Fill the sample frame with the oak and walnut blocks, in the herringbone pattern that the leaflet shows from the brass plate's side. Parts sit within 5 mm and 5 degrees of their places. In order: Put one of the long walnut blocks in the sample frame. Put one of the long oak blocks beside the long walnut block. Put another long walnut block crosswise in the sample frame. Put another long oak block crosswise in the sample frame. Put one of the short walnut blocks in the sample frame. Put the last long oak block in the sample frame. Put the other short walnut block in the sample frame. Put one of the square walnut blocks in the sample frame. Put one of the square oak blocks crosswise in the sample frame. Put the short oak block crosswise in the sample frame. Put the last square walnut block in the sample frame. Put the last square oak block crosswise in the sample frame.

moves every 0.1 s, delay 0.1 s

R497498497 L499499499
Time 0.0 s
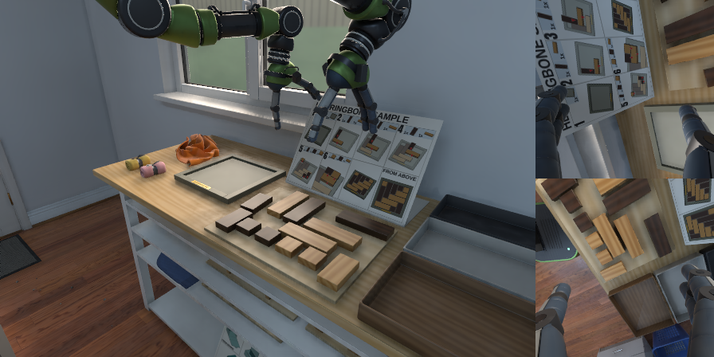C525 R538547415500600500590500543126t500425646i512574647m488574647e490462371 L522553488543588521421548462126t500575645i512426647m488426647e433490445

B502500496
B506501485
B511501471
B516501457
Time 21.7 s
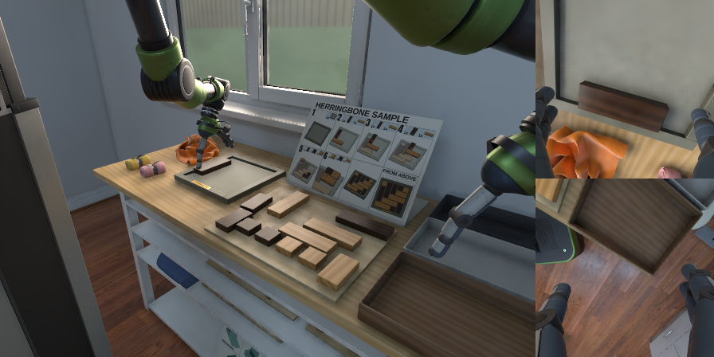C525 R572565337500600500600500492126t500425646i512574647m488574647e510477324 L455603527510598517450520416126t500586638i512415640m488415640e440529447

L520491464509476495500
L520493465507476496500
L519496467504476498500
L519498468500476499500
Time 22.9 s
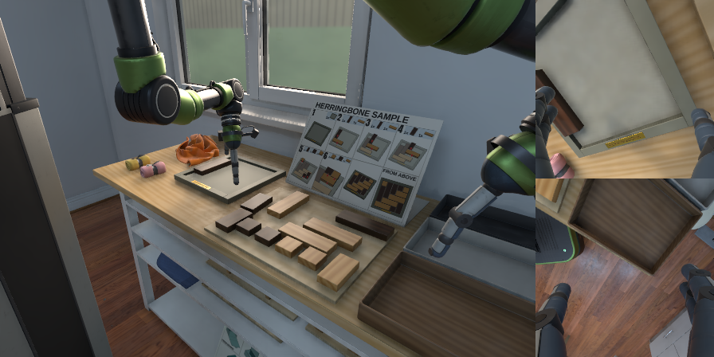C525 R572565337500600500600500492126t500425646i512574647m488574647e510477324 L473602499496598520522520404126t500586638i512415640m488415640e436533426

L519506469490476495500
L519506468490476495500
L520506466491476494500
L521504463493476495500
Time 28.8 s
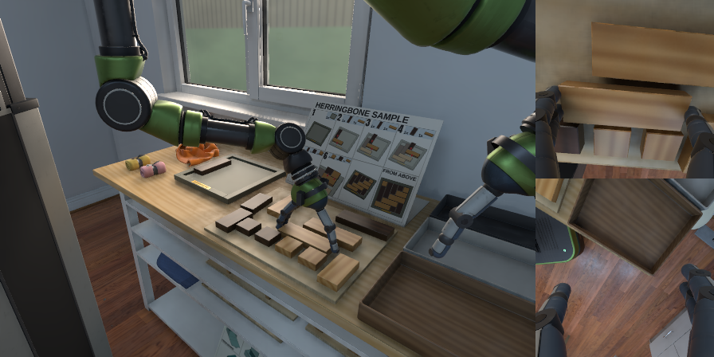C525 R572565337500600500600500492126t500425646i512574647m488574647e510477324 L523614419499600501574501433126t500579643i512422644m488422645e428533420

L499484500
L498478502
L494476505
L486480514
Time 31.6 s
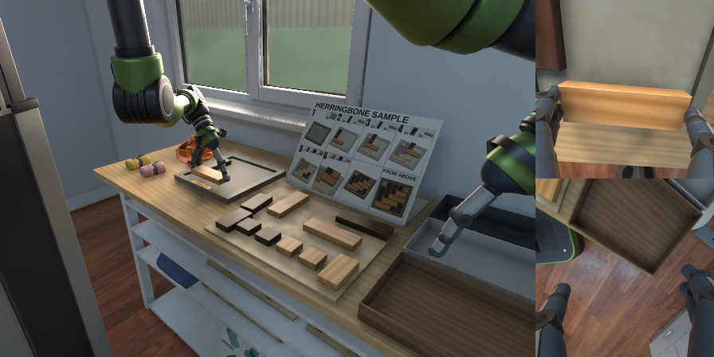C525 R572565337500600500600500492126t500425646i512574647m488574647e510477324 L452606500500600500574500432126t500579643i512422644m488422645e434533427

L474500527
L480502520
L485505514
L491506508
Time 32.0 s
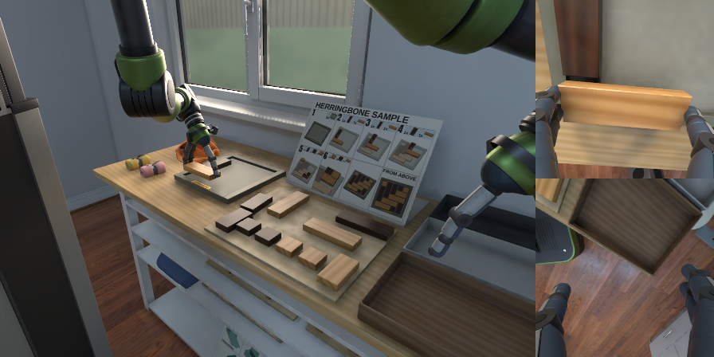C525 R572565337500600500600500492126t500425646i512574647m488574647e510477324 L444607510500600500574500432126t500579643i512422644m488422645e433531438

L496506504
hold
hold
L499500499
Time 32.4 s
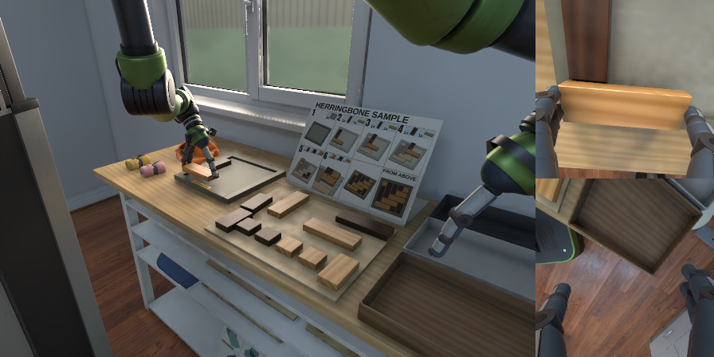C525 R572565337500600500600500492126t500425646i512574647m488574647e510477324 L443608511499600500574501432126t500579643i512422644m488422645e433531439

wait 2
L499500499501500500500
L499501499
L499502499501500501500
L499503499
L499504499
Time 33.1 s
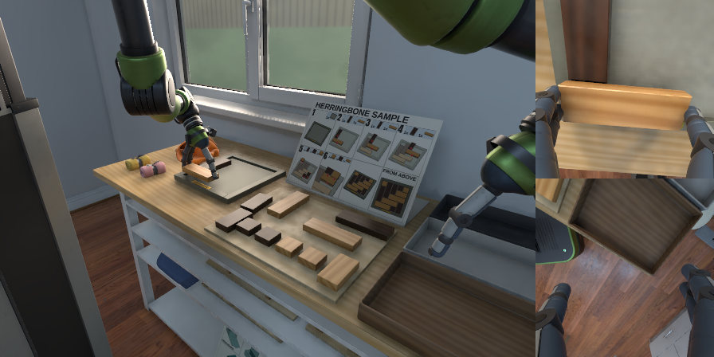C525 R572565337500600500600500492126t500425646i512574647m488574647e510477324 L443609511499600501574502432126t500579643i512422644m488422645e433531439

L499504499
L499504499
hold
hold
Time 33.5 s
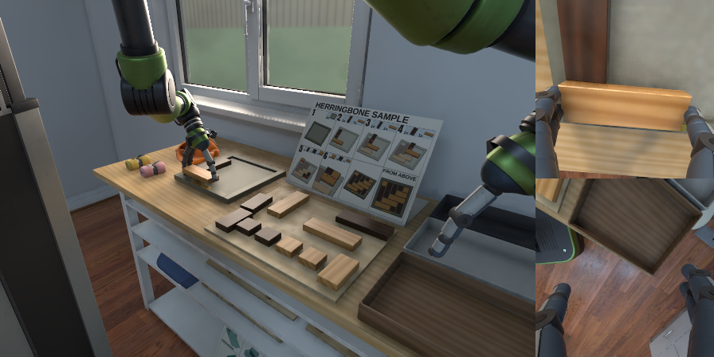C525 R572565337500600500600500492126t500425646i512574647m488574647e510477324 L443610511498600501574502432126t500579643i512422644m488422645e433531439

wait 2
L500500499
hold
L500501499
L499502500
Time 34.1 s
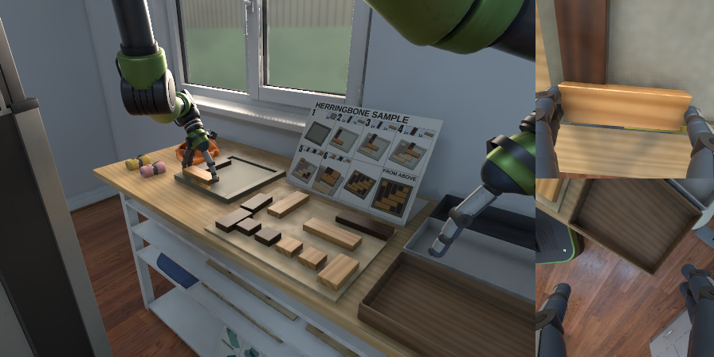C525 R572565337500600500600500492126t500425646i512574647m488574647e510477324 L443611511498600501574502432126t500579643i512422644m488422645e433531439

L499503500
L499504499
L499503499500499501500
L499503499
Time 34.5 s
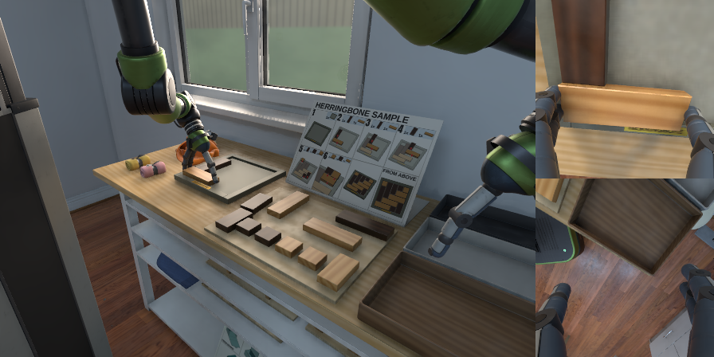C525 R572565337500600500600500492126t500425646i512574647m488574647e510477324 L443612511498600501574502432126t500579643i512422644m488422645e433531440

hold
L500501499500500500500
hold
hold
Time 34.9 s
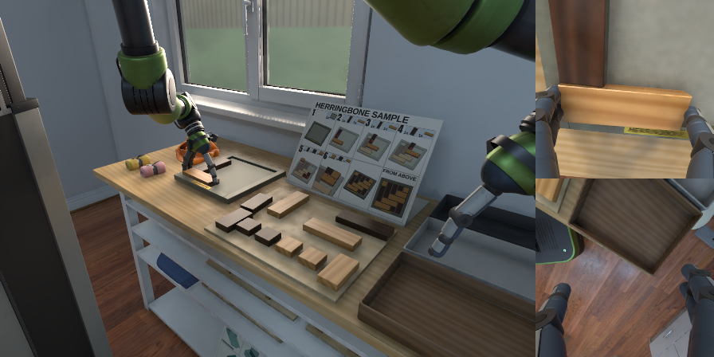C525 R572565337500600500600500492126t500425646i512574647m488574647e510477324 L443613511497600501574503433126t500579643i512422644m488422645e433531440

hold
hold
L498499500
hold
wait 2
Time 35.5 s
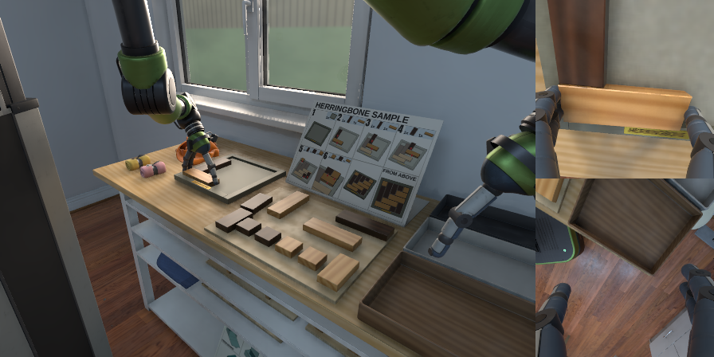C525 R572565337500600500600500492126t500425646i512574647m488574647e510477324 L443613511498600501574503433126t500579643i512422644m488422645e433531440

L499500499t500488505i500511504m500509503
Lt500496502i500503502m500503502
Lt500501500i500499500m500499500
Lt500502499i500498499m500498499
Lt500503498i500497498m500497498
Lt500504497i500496497m500496497
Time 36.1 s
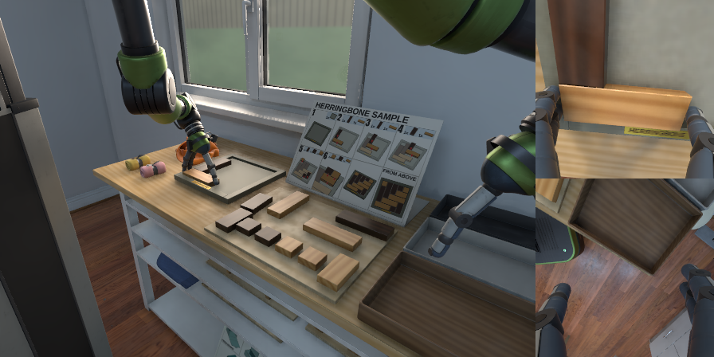C525 R572565337500600500600500492126t500425646i512574647m488574647e510477324 L443614511498600501574503433126t500581642i512420644m488420644e433531440

L499499499t500505496i500495496m500495496
Lt500503498
Lm500498498
hold
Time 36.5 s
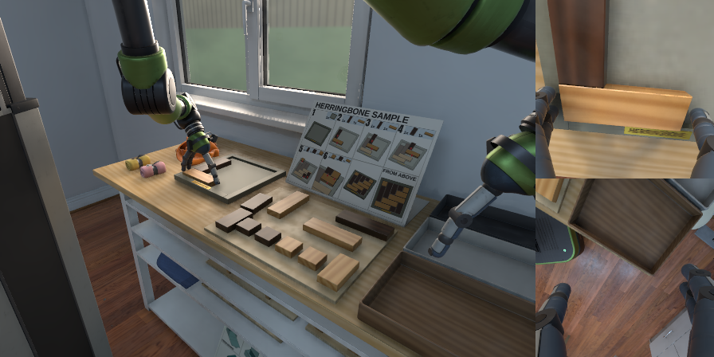C525 R572565337500600500600500492126t500425646i512574647m488574647e510477324 L443614511497600501574503433126t500585639i512415640m488416641e433531440

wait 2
L499497499i500501500
L499493499
L500487499
L501482498
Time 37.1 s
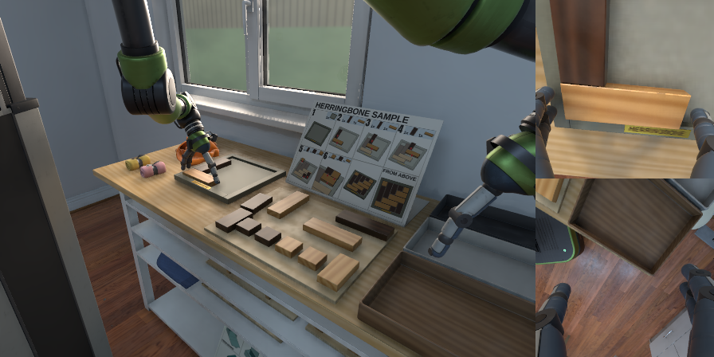C525 R572565337500600500600500492126t500425646i512574647m488574647e510477324 L443612511497600501574503433126t500586639i512415640m488415640e433531440

L506478495
L513477490
L524483483
L535490476
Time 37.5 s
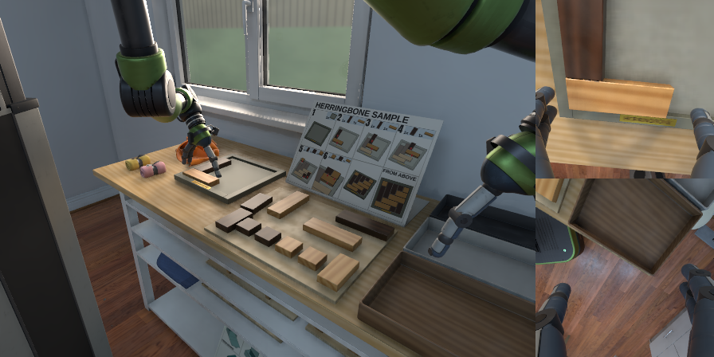C525 R572565337500600500600500492126t500425646i512574647m488574647e510477324 L445606509497600501574503433126t500586639i512416640m488415640e434531437

L544495470
L549498467500500499500
L552498465
L553499465
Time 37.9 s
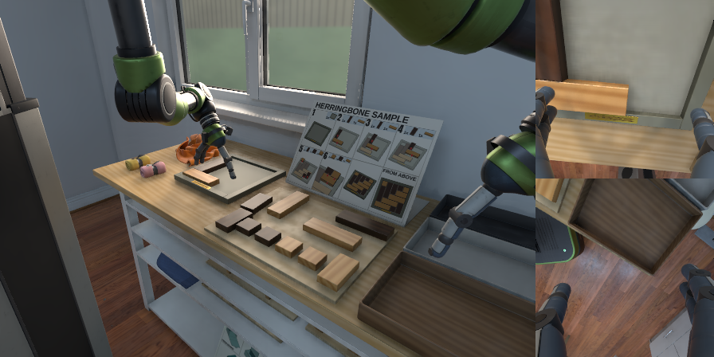C525 R572565337500600500600500492126t500425646i512574647m488574647e510477324 L461604499497600501574503433126t500586639i512416640m488415640e435533427

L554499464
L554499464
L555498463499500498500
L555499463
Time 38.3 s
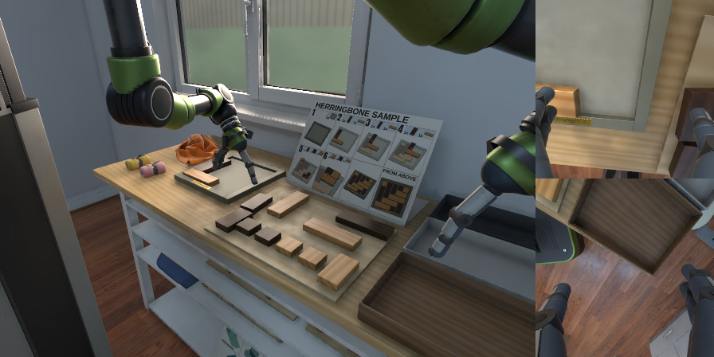C525 R572565337500600500600500492126t500425646i512574647m488574647e510477324 L479604488497600501574503433126t500586639i512416640m488415640e434533421

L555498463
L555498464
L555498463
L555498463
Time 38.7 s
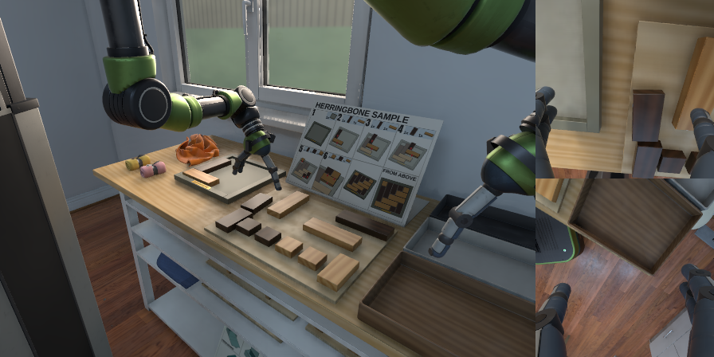C525 R572565337500600500600500492126t500425646i512574647m488574647e510477324 L496604476498600501574502433126t500586639i512416640m488415640e433533420

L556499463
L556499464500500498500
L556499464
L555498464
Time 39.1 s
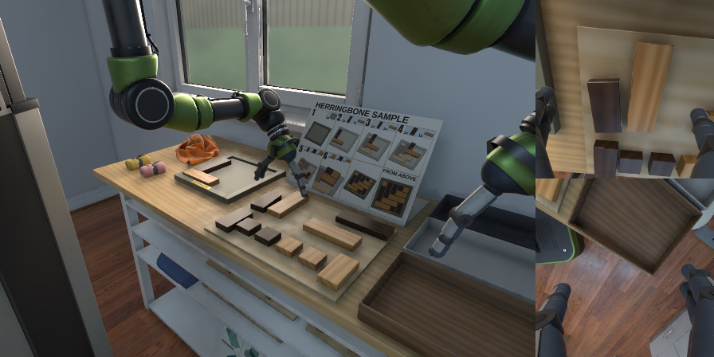C525 R572565337500600500600500492126t500425646i512574647m488574647e510477324 L514604465498600501574502433126t500586639i512416640m488415640e435533422

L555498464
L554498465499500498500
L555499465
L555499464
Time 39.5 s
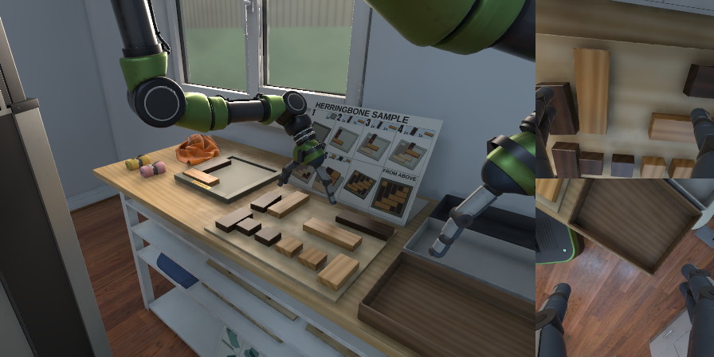C525 R572565337500600500600500492126t500425646i512574647m488574647e510477324 L531604453499600501574501433126t500586639i512416640m488415640e443532426

L556498464
L555498464
L552498466
L548498468
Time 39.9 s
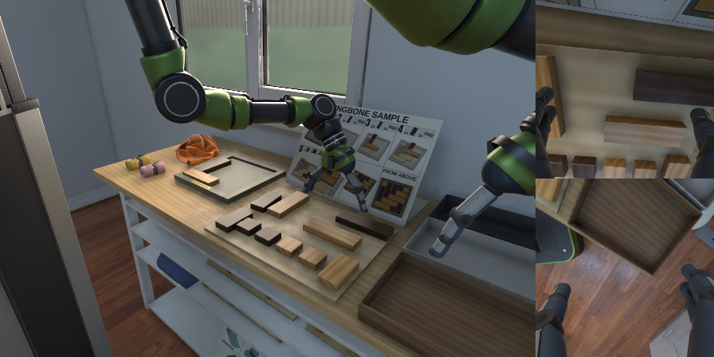C525 R573565337500600500600500492126t500425646i512574647m488574647e510477324 L549604442499600500574501433126t500586639i512416640m488415640e455530428

L542500472
L534503477
L523509484
L513514490
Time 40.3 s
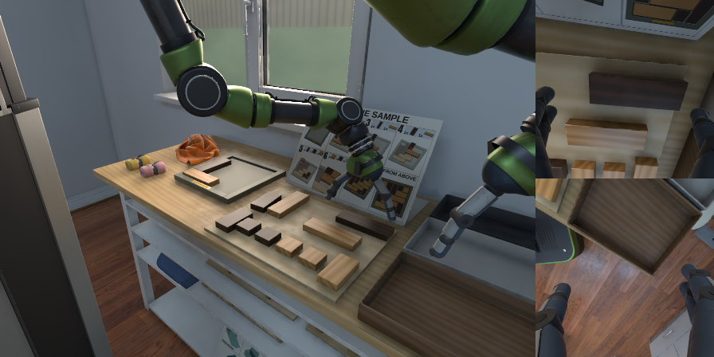C525 R573565337500600500600500492126t500425646i512574647m488574647e510477324 L560605435500600500574501433126t500586639i512416640m488415640e464528428

L505515495
L501512498
L500507499
hold
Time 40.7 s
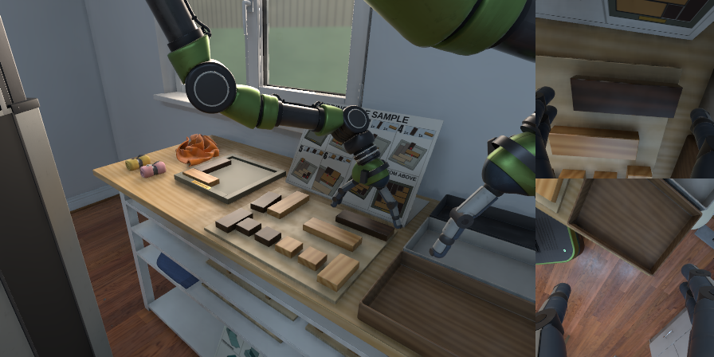C525 R573565337500600500600500492126t500425646i512574647m488574647e510477324 L563609433500600500574500433126t500586639i512416640m488415640e469526428

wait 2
R496498499
hold
Lt500499501i500501501m500502501
L499500499t500497501i500499500
L499502499t500499501i500501501
